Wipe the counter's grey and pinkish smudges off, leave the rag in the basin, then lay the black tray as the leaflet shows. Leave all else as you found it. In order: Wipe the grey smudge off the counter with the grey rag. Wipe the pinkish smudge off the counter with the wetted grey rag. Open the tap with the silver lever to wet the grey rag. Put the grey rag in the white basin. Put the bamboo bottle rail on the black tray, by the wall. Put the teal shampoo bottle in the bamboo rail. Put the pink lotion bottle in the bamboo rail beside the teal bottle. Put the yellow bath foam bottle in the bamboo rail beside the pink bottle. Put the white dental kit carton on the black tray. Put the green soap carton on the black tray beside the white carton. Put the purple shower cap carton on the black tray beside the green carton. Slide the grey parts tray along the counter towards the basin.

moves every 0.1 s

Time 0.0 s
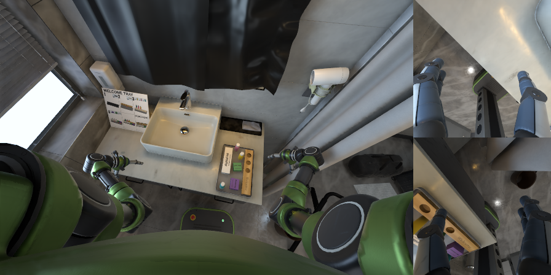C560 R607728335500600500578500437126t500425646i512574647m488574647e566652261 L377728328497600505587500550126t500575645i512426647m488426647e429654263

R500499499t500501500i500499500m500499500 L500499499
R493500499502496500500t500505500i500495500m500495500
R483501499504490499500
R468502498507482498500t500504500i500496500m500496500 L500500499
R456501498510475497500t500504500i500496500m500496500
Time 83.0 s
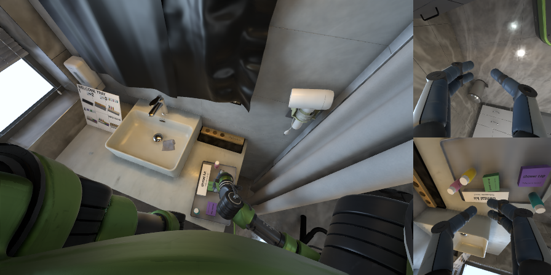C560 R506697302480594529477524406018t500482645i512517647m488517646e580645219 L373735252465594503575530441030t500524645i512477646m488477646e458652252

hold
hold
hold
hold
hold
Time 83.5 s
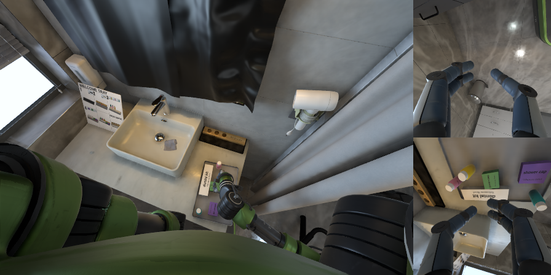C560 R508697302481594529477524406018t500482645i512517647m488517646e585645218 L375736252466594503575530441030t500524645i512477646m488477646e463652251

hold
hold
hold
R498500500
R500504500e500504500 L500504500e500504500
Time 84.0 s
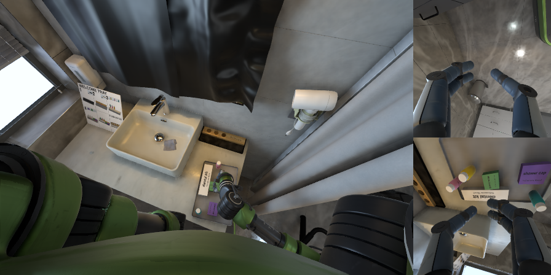C560 R508697302481594529477524406018t500482645i512517647m488517646e585645218 L375736252466594503575530441030t500524645i512477646m488477646e463652251

R501511499e500511500 L501511500e500511500
R501521499e500519500 L501520500e500519500
R501528499e500524500 L500528499e499524500
R500530500e500526500 L500530499e499526500
R500528500e500526500 L500529500e499526500
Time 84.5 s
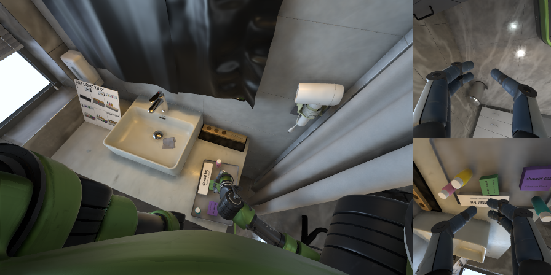C560 R508698301481594529477524406018t500482645i512517647m488517646e584644218 L375738251466594503575530441030t500524645i512477646m488477646e462651251

R499526500e500526500 L500526500e500526500
R500525500e500526500 L500525500e500526500
R500522500e500526500 L500522499e501526500
R500516499e500522500 L500516500e502522500
hold
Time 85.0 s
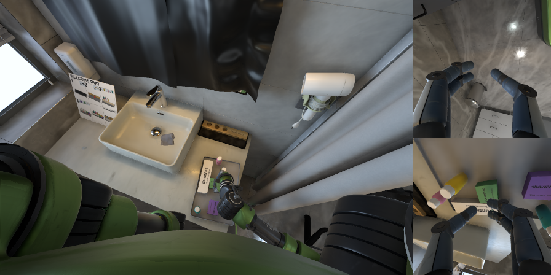C560 R508697302481594529477524406018t500482645i512517647m488517646e584644218 L375736252466594503575530441030t500524645i512477646m488477646e462651251

R500502499 L500502500
hold
hold
hold
hold
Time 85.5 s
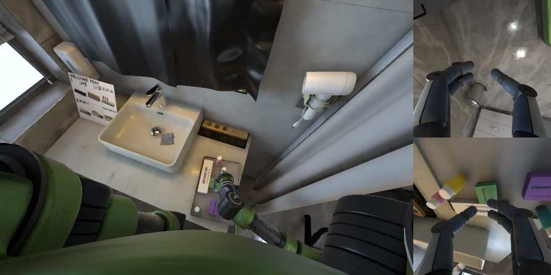C560 R508697301481594529477524406018t500482645i512517647m488517646e585645218 L375736252466594503575530441030t500524645i512477646m488477646e463652251

R496495491498499501500
R491490480497498502500
R485484467495496504500
R481481458493495505500
R478478450491494506500
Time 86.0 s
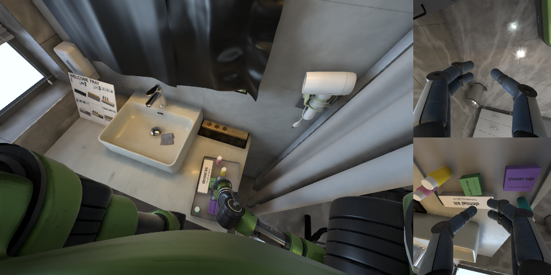C560 R503691290475594522481517403018t500482645i512517647m488517646e590644223 L375736252466594503575530441030t500524645i512477646m488477646e463652251

R476478446490493506500
R475481448489492507500
R476487455489492507500
R479499469491494506500
R484509482494496505500
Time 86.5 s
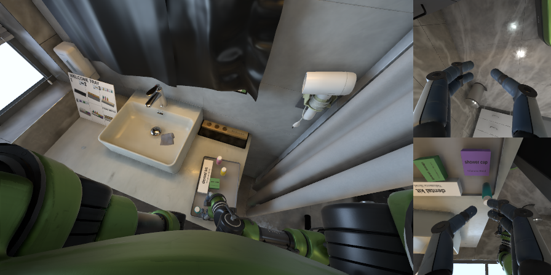C560 R493686271465593506489502401018t500482645i512517647m488517646e595643236 L375736252466594503575530441030t500524645i512477646m488477646e463652251

R490511492
hold
R499502499
hold
hold
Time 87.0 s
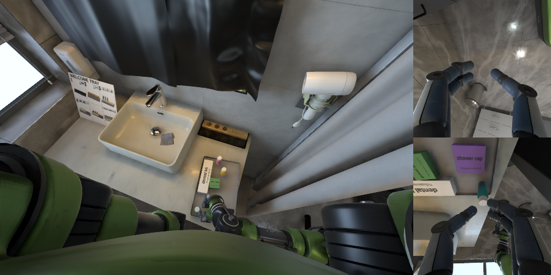C560 R491688269463593504491500400018t500482645i512517647m488517646e595644236 L375736252466594503575530441030t500524645i512477646m488477646e463652251

R496509501t500491500i500509500m500509500
R492518501t500487500i500513500m500513500
R489527502499500500500
R488530501
R489528501
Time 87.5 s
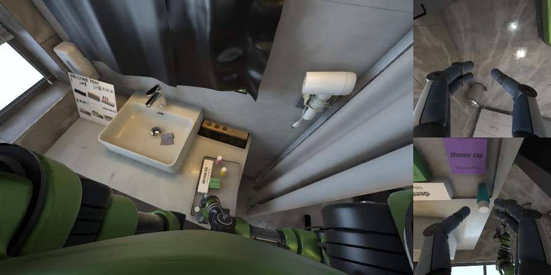C560 R487697270463593503491500400043t500470645i512529647m488529647e591645236 L375736252466594503575530441030t500524645i512477646m488477646e463652251

R490525501
R491521501
R493518501
R496511500
R498505500
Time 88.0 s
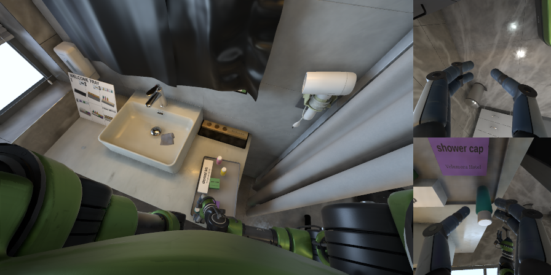C560 R484705270463593503491499400044t500469645i512530647m488530647e588647237 L375736252466594503575530441030t500524645i512477646m488477646e463652251

hold
hold
hold
Rt500508500i500491500m500492500
Rt500512500i500488500m500488500
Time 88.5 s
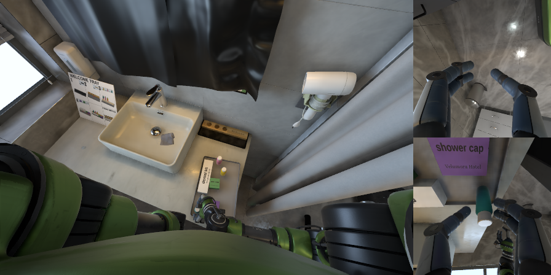C560 R484705270463593503491499400036t500473645i512526647m488526647e588647237 L375736252466594503575530441030t500524645i512477646m488477646e463652251

Rt500505500i500496500m500496500
Rt500507498i500494498m500494498
Rt500516494i500487496m500487496
Rt500525489i500479493m500479493
Rt500524489i500479493m500480493
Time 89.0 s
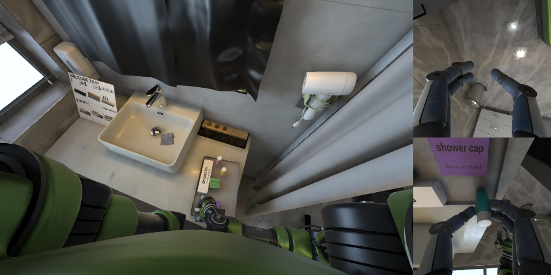C560 R484705270463593503491499400020t500481644i512519646m488519646e588647237 L375736252466594503575530441030t500524645i512477646m488477646e463652251

Ri500480492
Ri500481493
Rt500522490
R500494499t500521491i500482493m500482493
R500482499
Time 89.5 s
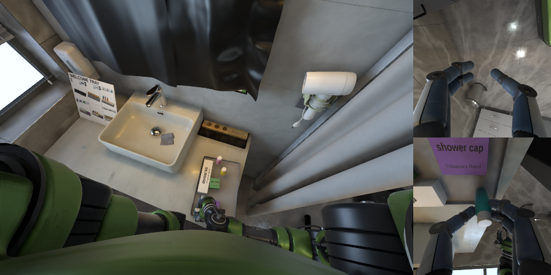C560 R484704270463593503491499400020t500481644i512519646m488519646e588647237 L375736252466594503575530441030t500524645i512477646m488477646e463652251

R501472505501503500500
R503466516502510499500t500520491
R505468532502516498500
R507475550503520498500i500483493
R509484563503521498500
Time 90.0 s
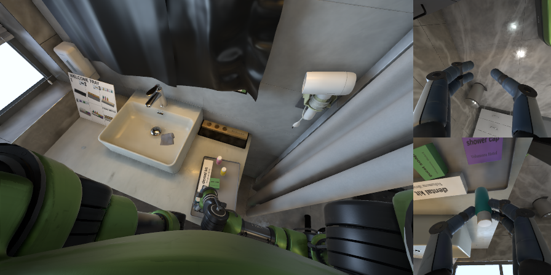C560 R486692283466593512472502404020t500481644i512519646m488519646e583649234 L375736252466594503575530441030t500524645i512477646m488477646e463652251

R510491570503520499500
R511495572502519499500
R511497572502518499500
R510498573502517499500
R510500573502517499500
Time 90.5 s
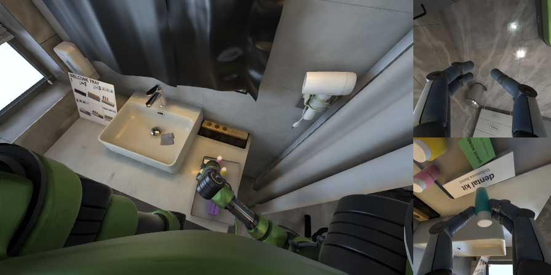C560 R491690314472593523447505415020t500481644i512519646m488519646e565653232 L375736252466594503575530441030t500524645i512477646m488477646e463652251

R509501574502516500500
R509501573502516500500
R508501573502516500500
R508501573501516500500
R508501573501516501500
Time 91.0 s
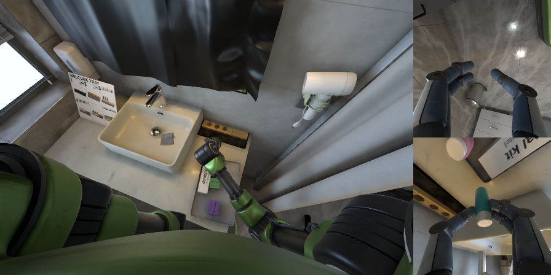C560 R494691346478593530429505430020t500481644i512519646m488519646e547655247 L375736251466594503575530441030t500524645i512477646m488477646e463652251

R508501574501516501500
R507502573500517501500
R506502573500517501500
R505502573499518501500
R505502572499519501500
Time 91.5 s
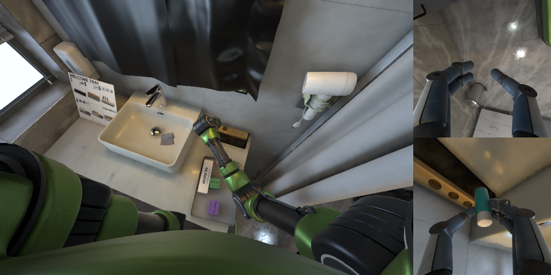C560 R497692379484593534413503450020t500482644i512518646m488519646e534648273 L375736251466594503575530441030t500524645i512477646m488477646e463652251

R504504567498519502500
R503506556497519502500
R503510541497516502500
R503514524497511501500
R503515511
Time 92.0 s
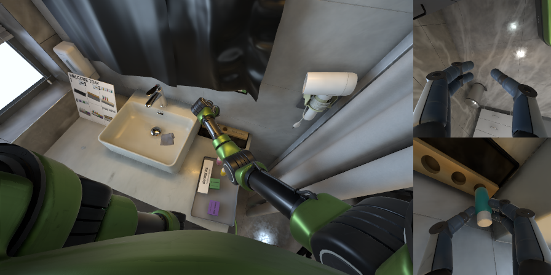C560 R499697399490594532404499472020t500482644i512518646m488519646e525632297 L375736251466594503575529441030t500524645i512477646m488477646e463652250

hold
R501503500
hold
hold
hold
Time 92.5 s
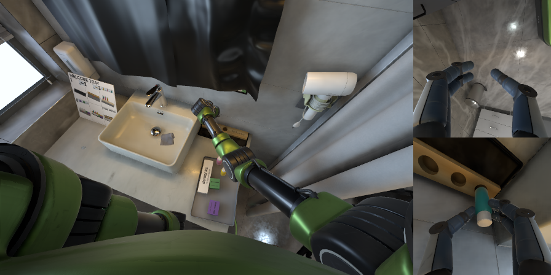C560 R499699400490594532404499472020t500482644i512518646m488519646e524630300 L375736251466594503575530441030t500524645i512477646m488477646e463652251

R501501500501500501500
R502503500501500502500
R502504501501501503500
R502505501
R502505500
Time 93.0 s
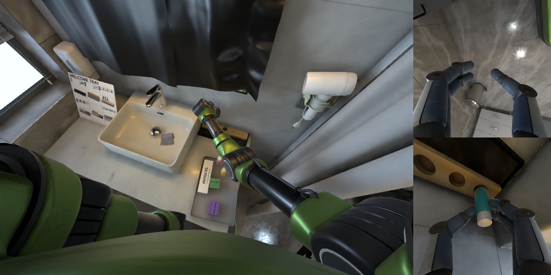C560 R499700400488594533404497473020t500482644i512518646m488519646e524631300 L375736251466594503575530441030t500524645i512477646m488477646e463652251

R501505499500500501500
R501504499
R501505499
R501505499
R501505499
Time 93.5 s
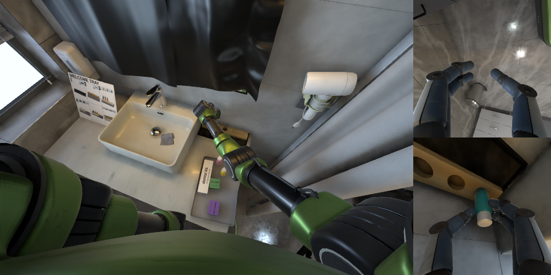C560 R499703400487594533404496473020t500482644i512518646m488519646e524630300 L375736251466594503575530441030t500524645i512477646m488477646e463652251

R501504499
R500504499
R500503499
hold
Rt500520492i500482493m500481492
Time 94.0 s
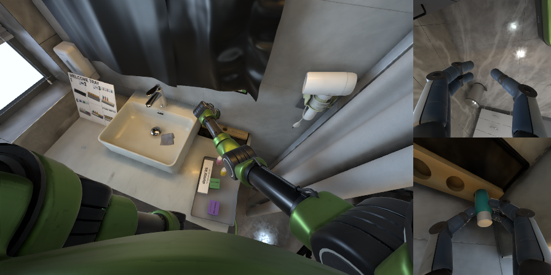C560 R499705400487593533404496473020t500482644i512518646m488519646e524629301 L375736251466594503575530441030t500524645i512477646m488477646e463652251

hold
R501500499
Rt500515494i500486495m500485494
Rt500505499i500495499m500495499
Rt500499500i500501500m500501500
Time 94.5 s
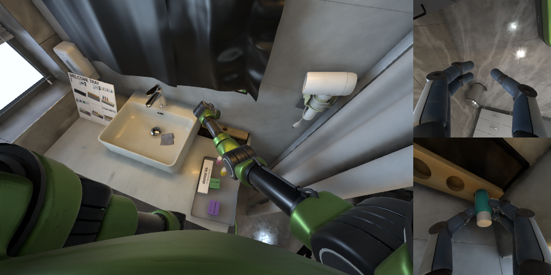C560 R499704400487593533404496473022t500480644i512519646m488519646e524629301 L375736251466594503575529441030t500524645i512477646m488477646e463652251

Rt500498500i500502500m500502500
Rt500497500i500503500m500503500
Rt500497500i500504500m500504500
Rt500493500i500507500m500507500
Rt500494501i500506500
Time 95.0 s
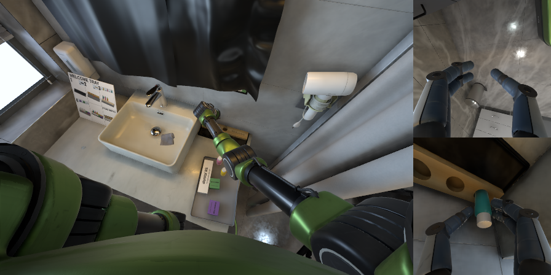C560 R499705400487594533404496473034t500474644i512525646m488526646e524629301 L375736251466594503575529441030t500524645i512477646m488477646e463652251

hold
Rt500498501i500503501
hold
Rt500499500
hold
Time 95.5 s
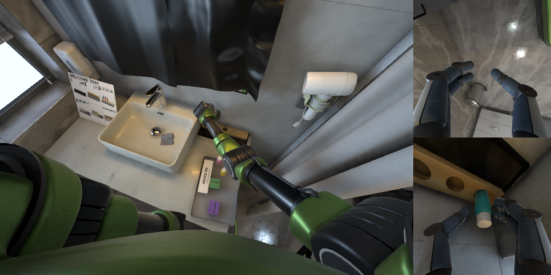C560 R499705400487594533404496473041t500471645i512529647m488528646e524629301 L375736251466594503575530441030t500524645i512477646m488477646e463652251

hold
hold
hold
R501499498
hold
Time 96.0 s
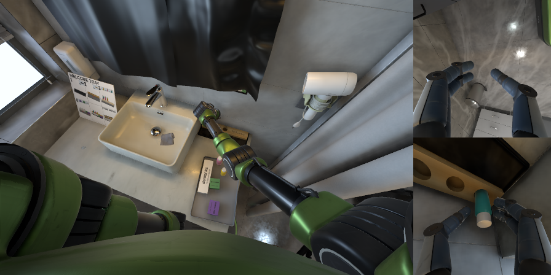C560 R499705400487594533404496473041t500470645i512529647m488528646e524630301 L375736251466594503575529441030t500524645i512477646m488477646e463652251

R502499498
R501498499
hold
hold
R502487495
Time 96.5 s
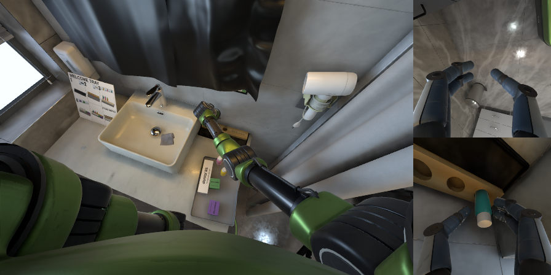C560 R499704400487594533404496473041t500470645i512529647m488528646e524630301 L375736251466594503575530441030t500524645i512477646m488477646e463652251

R504476490500499500500
R507468476502496499500
R510470462504493497500
R513478445504490497500
R516486434503488497500
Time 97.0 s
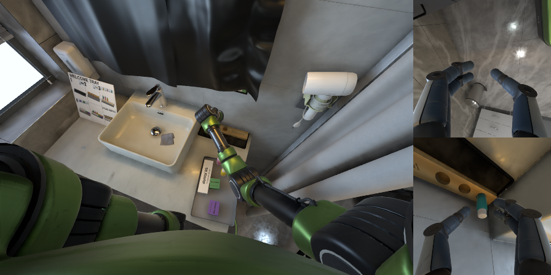C560 R503693386486593535406500465041t500470645i512529647m488529646e530642285 L375736251466594503575529441030t500524645i512477646m488477646e463652251

R519492428502488497500
R520493426501489498500
R520492426500489498500
R520490427499489499500
R521489427499489500500
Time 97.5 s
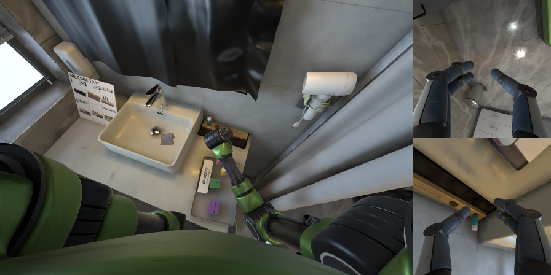C560 R511689355483593534414503449041t500470645i512529647m488529646e544654255 L375736251466594503575530441030t500524645i512477646m488477646e463652251

R521487428499490500500
R521488433498490501500
R518490442498490501500
R512500460498492502500
R505508477499494501500
